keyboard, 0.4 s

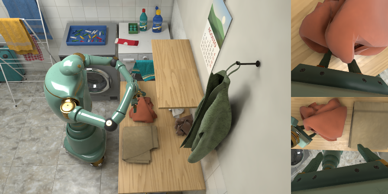R -53 1376 964, 0 100 0, 32 0 -95, 110. L -25 1579 1145, 18 97 -19, -71 0 -70, 46. Base. Camera 2450, 3 80 60, 100 -3 0

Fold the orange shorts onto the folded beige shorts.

L> f4
